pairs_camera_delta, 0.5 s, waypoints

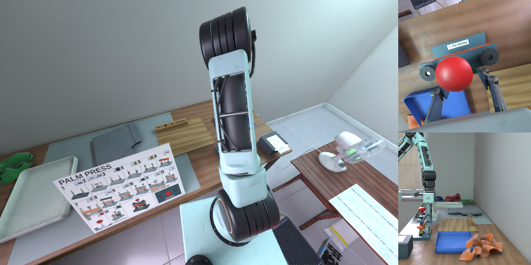R 184 31 808, 0 63 78, -92 30 -24, 69. Base. Camera 736, 0 -63 -78

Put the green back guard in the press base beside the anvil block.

position x=+0 y=+3 z=+3 grip=-10
